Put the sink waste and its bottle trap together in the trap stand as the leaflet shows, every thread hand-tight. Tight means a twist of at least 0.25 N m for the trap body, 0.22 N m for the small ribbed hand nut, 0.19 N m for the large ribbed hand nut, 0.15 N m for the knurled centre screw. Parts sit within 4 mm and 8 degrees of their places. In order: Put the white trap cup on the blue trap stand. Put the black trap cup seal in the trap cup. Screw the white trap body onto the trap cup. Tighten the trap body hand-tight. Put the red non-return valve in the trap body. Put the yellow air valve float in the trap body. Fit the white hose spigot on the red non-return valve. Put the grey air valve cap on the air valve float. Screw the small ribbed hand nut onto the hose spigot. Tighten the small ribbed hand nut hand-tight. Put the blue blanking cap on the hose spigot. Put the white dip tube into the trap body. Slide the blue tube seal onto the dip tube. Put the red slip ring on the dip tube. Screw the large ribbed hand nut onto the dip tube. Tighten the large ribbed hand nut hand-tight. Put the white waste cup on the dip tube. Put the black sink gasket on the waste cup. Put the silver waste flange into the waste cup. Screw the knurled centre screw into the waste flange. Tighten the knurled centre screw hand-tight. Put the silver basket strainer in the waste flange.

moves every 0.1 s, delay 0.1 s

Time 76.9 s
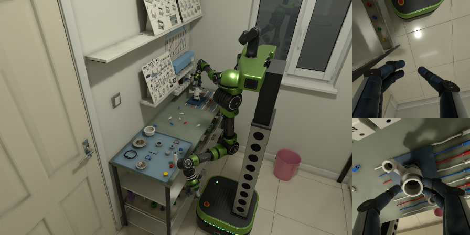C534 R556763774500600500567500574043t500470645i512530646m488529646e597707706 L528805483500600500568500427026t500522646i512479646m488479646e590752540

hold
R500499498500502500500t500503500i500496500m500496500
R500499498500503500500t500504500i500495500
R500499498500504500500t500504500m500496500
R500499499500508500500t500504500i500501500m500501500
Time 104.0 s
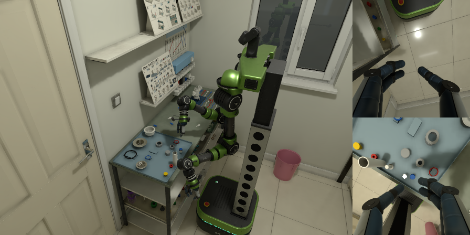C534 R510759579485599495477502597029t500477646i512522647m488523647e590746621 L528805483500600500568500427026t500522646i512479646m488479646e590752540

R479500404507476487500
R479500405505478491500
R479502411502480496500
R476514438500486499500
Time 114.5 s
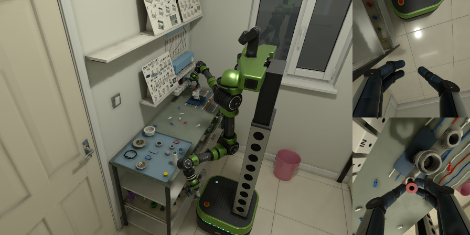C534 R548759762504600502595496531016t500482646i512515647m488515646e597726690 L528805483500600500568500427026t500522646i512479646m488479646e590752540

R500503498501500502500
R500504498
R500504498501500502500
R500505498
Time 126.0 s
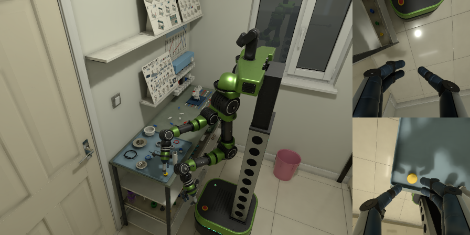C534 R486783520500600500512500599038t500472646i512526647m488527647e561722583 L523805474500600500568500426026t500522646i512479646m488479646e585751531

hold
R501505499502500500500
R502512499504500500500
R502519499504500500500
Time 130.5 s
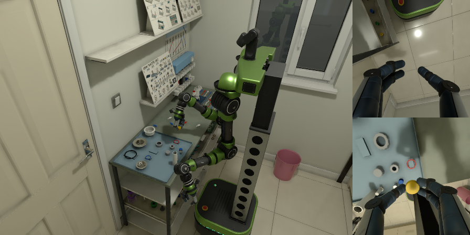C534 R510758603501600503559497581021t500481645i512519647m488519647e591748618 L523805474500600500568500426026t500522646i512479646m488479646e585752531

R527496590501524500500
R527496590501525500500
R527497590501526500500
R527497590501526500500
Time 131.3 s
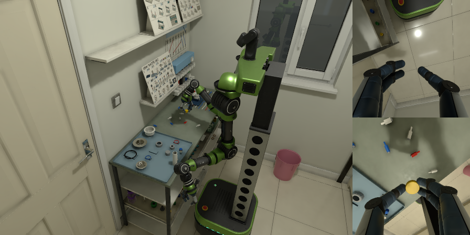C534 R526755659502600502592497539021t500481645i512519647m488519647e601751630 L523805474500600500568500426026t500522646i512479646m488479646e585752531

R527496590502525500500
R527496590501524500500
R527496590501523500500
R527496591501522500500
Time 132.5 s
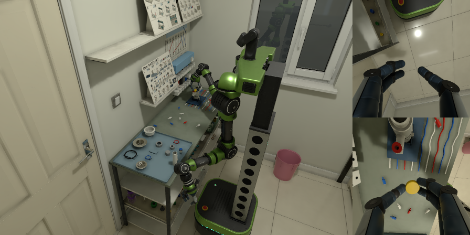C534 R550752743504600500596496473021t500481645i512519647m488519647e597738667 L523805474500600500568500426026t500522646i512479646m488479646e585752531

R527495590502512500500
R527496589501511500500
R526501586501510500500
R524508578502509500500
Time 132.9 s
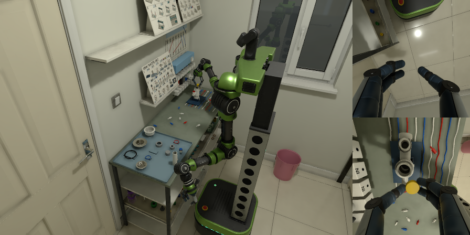C534 R558751771504600500592496461021t500481645i512519647m488519647e598724684 L523805474500600500568500426026t500522646i512479646m488479646e585752531

R518517556502507500500
R512522533
R505518514
hold
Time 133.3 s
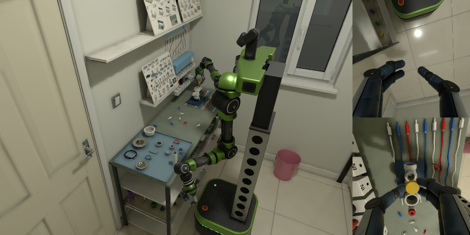C534 R564755788505600500589496455021t500481645i512519647m488519647e599710697 L523805474500600500568500426026t500522646i512479646m488479646e585752531

R501504501
hold
hold
hold
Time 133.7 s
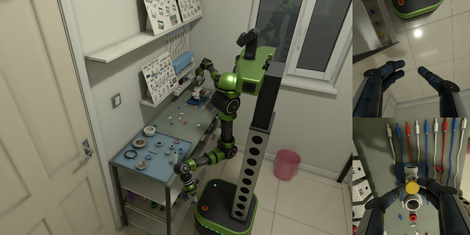C534 R564758790505600501589496454021t500481645i512519647m488519647e600709698 L523805474500600500568500426026t500522646i512479646m488479646e585752531

hold
Rt500506499i500493498
R500498497
hold
R500498497
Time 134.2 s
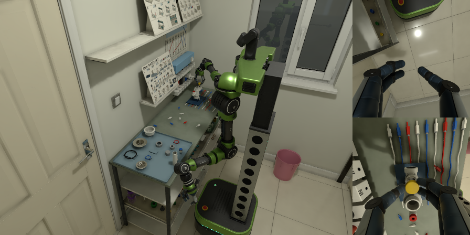C534 R564758790505600501589497454021t500481646i512519647m488518647e600709697 L523805474500600500568500426026t500522646i512479646m488479646e585752531

hold
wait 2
R500499499499500500500
R501500499498500501500
R501501500497500501500
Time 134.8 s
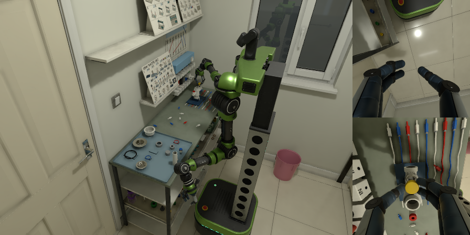C534 R564758789505600501589496454021t500480646i512519647m488518647e600709697 L523805474500600500568500426026t500522646i512479646m488479646e585752531

R502503500497500502500
R502503500497500502500
R502504499
R501505499
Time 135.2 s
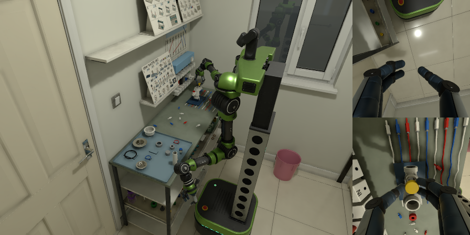C534 R564759789503600498589496455021t500480646i512519647m488518647e600707699 L523805474500600500568500426026t500522646i512479646m488479646e585752531

R500506499
R500506499
R500506498
R500506498
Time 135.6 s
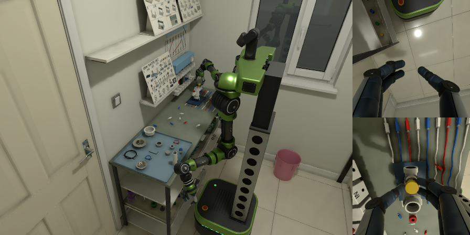C534 R564761790502600497589496455021t500480646i512519647m488518647e600706700 L523805474500600500568500426026t500522646i512479646m488479646e585752531

R500507498
R501507498
R501507499
R501505499
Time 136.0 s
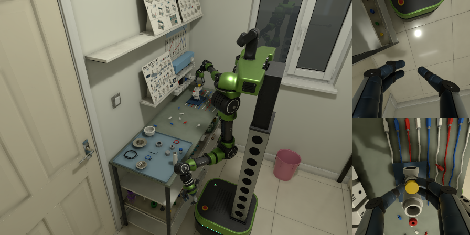C534 R564764789502600497589496455021t500480646i512519647m488518647e600706699 L523805474500600500568500426026t500522646i512479646m488479646e585752531

hold
hold
R500500498
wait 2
Rt500504499i500497499m500497499
Rt500499500i500500501m500499500
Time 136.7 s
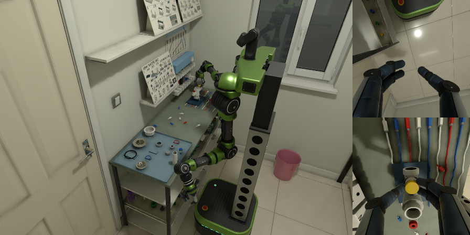C534 R564765790502600497589497455021t500480646i512519646m488518647e600706700 L523805474500600500568500426026t500522646i512479646m488479646e585752531

Rt500498500i500502500m500502500
Rt500497500i500503500m500503500
Rt500496500i500504500m500504500
Rt500496500i500504500m500504500
Ri500502500
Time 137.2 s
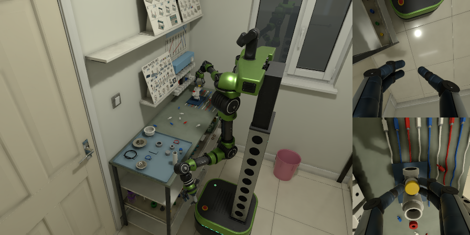C534 R564765789502600497589496455028t500476646i512522647m488522647e600706699 L523805474500600500568499426026t500522646i512479646m488479646e585752531

hold
Rt500500499
hold
R501493499
R501484498501500501500
R501475498502500501500
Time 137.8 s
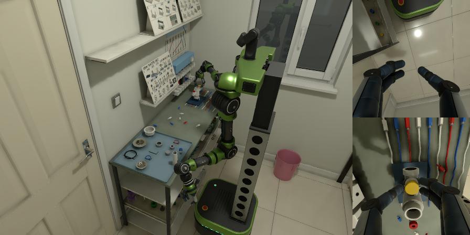C534 R564765789502600497589496455032t500475645i512524647m488524647e600706699 L523805474500600500568500426026t500522646i512479646m488479646e585752531

R501470498503500502500
R501472498
hold
hold
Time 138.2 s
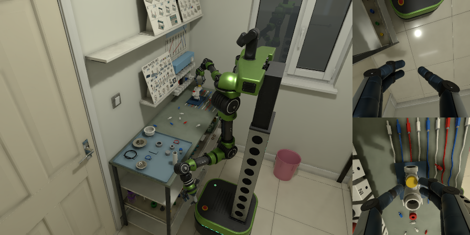C534 R564757789501600499589499455032t500475645i512524647m488524647e601709698 L523805474500600500568500426026t500522646i512479646m488479646e585752531

R500496499
hold
hold
hold
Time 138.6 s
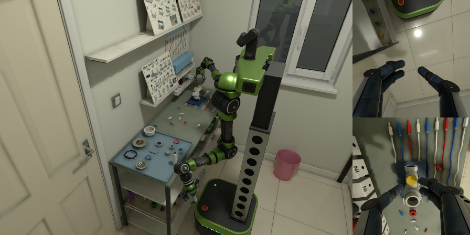C534 R564755790500600499589499455032t500475645i512524647m488524647e601708698 L523805474500600500568499426026t500522646i512479646m488479646e585752531

R498499489501498500500t500505500i500495500m500495500
R495500476501495500500
R489503455500490500500t500501500i500499500m500498500
R485504437500486500500t500504499i500496499m500496499
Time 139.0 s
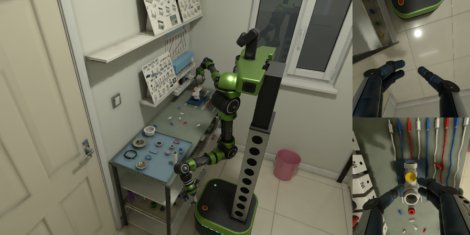C534 R563755786500600500590500457024t500479645i512520647m488520647e601711696 L523805474500600500568499426026t500522646i512479646m488479646e585752531

R481505422500483500500t500501500i500499500m500499500
R480506414500481500500
R479506410499479500500
R479506409499478500500
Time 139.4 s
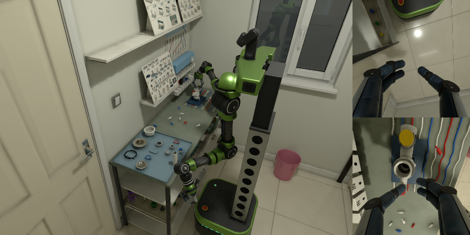C534 R557757763500600501597500474022t500480645i512519647m488519647e600727682 L523805474500600500568499426026t500522646i512479646m488479646e585752531

R478506408499477500500
R478507408499476500500
R478507408499475500500
R478507409498474500500
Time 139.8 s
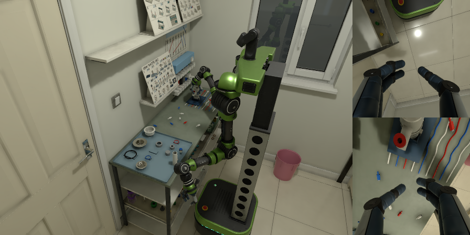C534 R550760735500600501600500499022t500480645i512519647m488519647e600740665 L523805474500600500568499426026t500522646i512479646m488479646e585752531

R478507409498472500500
R479507410499471500500
R479507409499470500500
R479506409499469501500
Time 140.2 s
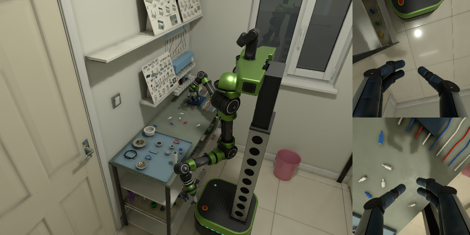C534 R543762707500600501596500528022t500480645i512519647m488519647e602747650 L523805474500600500568499426026t500522646i512479646m488479646e585752531

R478506409501468503500
R479507409503467506500
R479507409506465510500
R480507409507464513500
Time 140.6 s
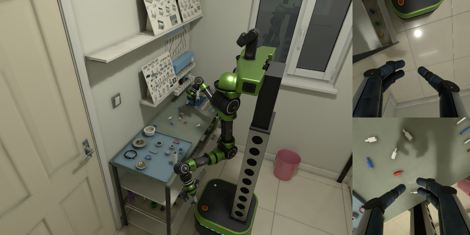C534 R535764678496600503581501559022t500480645i512519647m488519647e605751636 L523805474500600500568499426026t500522646i512479646m488479646e585752531

R480507409506463513500
R480507409505463511500
R479507410504462508500
R479508410503462507500
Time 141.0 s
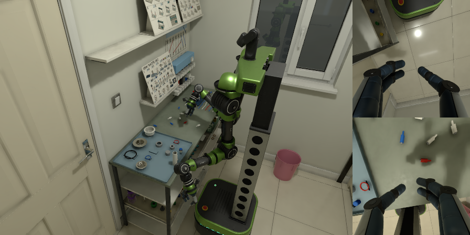C534 R529766650482598507552504586022t500480645i512519647m488519647e613753625 L523805474500600500568500426026t500522646i512479646m488479646e585752531

R478507411502462506500
R479508410501463505500
R478507410501464503500
R478507410501464502500
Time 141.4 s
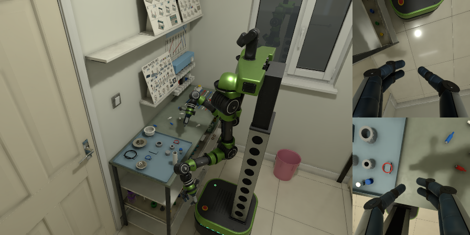C534 R521769623475597501514502599022t500480645i512519647m488519647e614753622 L523805474500600500568499426026t500522646i512479646m488479646e585752531

R478507410501465502500
R478507409501466501500
R478507409502468501500
R478507409502469501500
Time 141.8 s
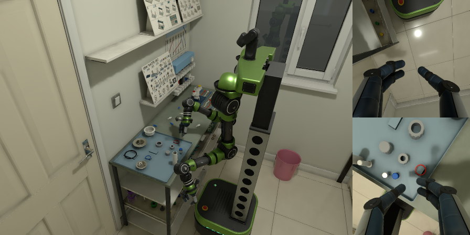C534 R514771595475597494477500597022t500480645i512519647m488519647e604752620 L523805474500600500568499426026t500522646i512479646m488479646e585752531

R478507409502471501500
R479508412502473500500
R482516425503477494500
R486523443506483488500
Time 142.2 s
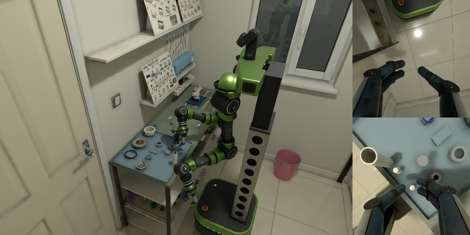C534 R507774567477597490448497586022t500480645i512519647m488519647e590748612 L523805474500600500568500426026t500522646i512479646m488479646e585752531

R491521465509490483500
R495514481509495482500
R498505493507498486500
hold
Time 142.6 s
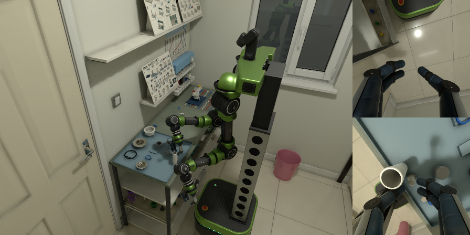C534 R504780556493600496439499579022t500480645i512519647m488519647e576740603 L523805474500600500568500426026t500522646i512479646m488479646e585752531

hold
hold
R501499500
hold
hold
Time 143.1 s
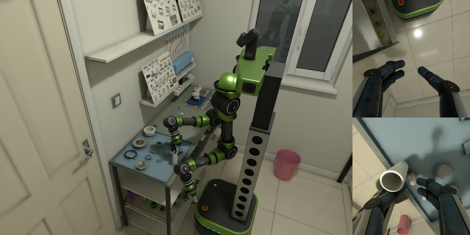C534 R504780555500600500438501579022t500480645i512519647m488519647e572738601 L523805474500600500568500426026t500522646i512479646m488479646e585752531

hold
R501500501
R502500502
hold
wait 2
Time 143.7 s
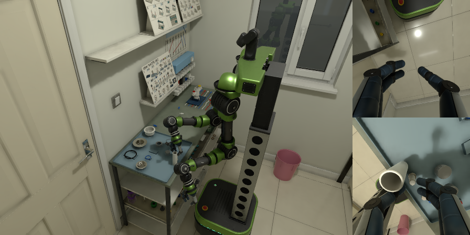C534 R504781556500600499438501579022t500480645i512519647m488519647e572738601 L523805474500600500568500426026t500522646i512479646m488479646e585752531

hold
R502506500503500503500
R502513499505500504500
R503520499505500504500
R502524500
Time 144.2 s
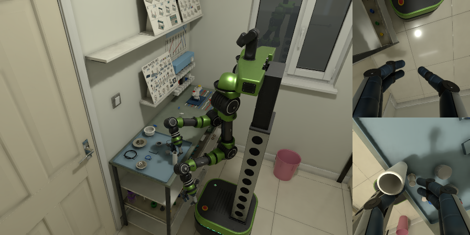C534 R504783556498600503438497579022t500480645i512519647m488519647e573738601 L523805474500600500568500426026t500522646i512479646m488479646e585752531

R502525500
R501522501
R501515500500500501500
hold
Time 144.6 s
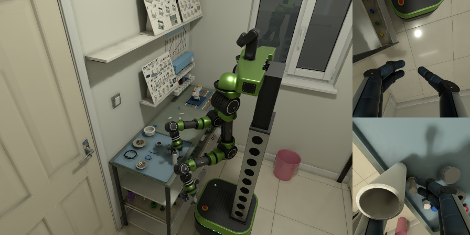C534 R504791556497600505438494579022t500480645i512519647m488519647e574739601 L523805474500600500568500426026t500522646i512479646m488479646e585752531

hold
hold
hold
Rt500504500i500495500m500495500
Rm500494500
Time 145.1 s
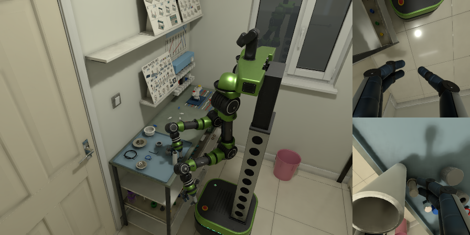C534 R504792555496600505438494579022t500480645i512519647m488519647e575739601 L523805474500600500568500426026t500522646i512479646m488479646e585752531

Rt500505500i500494500
Rt500505500i500494500m500494500
Rt500505500i500494500m500494500
Rt500505500i500494500m500494500
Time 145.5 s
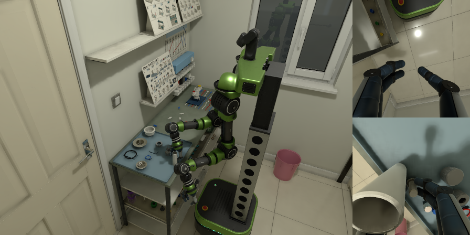C534 R504792555496600505438494579011t500485645i512513647m488513647e575739601 L523805474500600500568500426026t500522646i512479646m488479646e585752531

Rt500501500i500499499m500498499
Rt500504498i500497498m500497498
Rt500507497i500495497m500495497
hold
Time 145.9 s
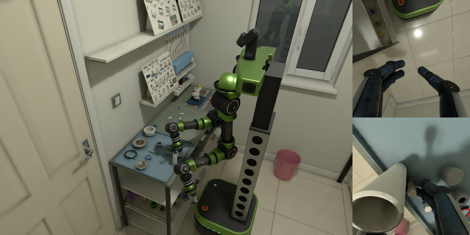C534 R504792555496600505438494579007t500486646i512511647m488511647e575739601 L523805474500600500568500426026t500522646i512479646m488479646e585752531

Rm500494498
hold
hold
R502490501498500505500
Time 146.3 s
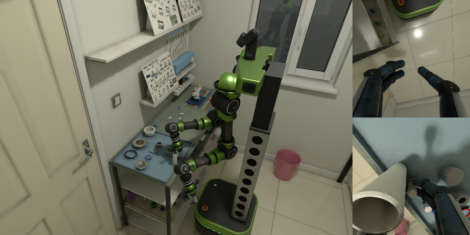C534 R504792555496600505438494579006t500487645i512510646m488510647e575739601 L523805474500600500568500426026t500522646i512479646m488479646e585752531

R503479504495500510500
R506463517491502517500
R510454535488505521500
R515458556489510520500
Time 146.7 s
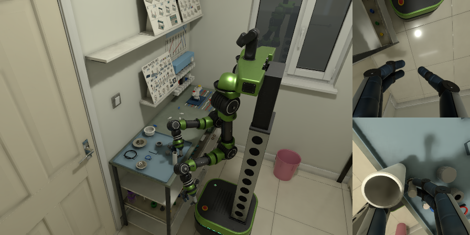C534 R504787557488599500439492579006t500487645i512510646m488510647e580742603 L523805474500600500568500426026t500522646i512479646m488479646e585752531

R519469573492515515500
R521479583495519510500
R521484588496521507500
R521486589497523506500
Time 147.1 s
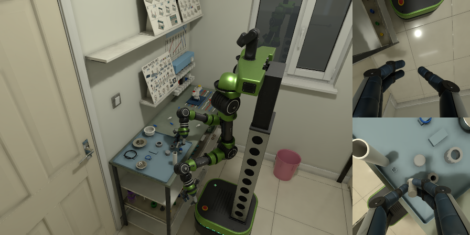C534 R508776573470595493450490586006t500487645i512510646m488510647e596750615 L523805474500600500568500426026t500522646i512479646m488479646e585752531

R521487590497524505500
R521487590498525504500
R521487590499526502500
R521487590499528501500
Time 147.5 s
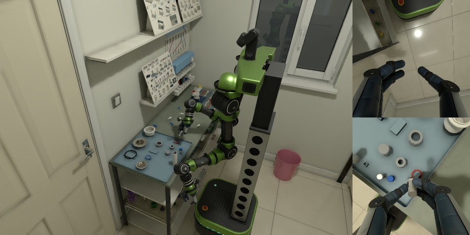C534 R514771604462593498476492597006t500487645i512510646m488510647e610753621 L523805474500600500568500426026t500522646i512479646m488479646e585752531

R520487590499529501500
R520487590499529500500
R520487589499529500500
R521487589499529500500
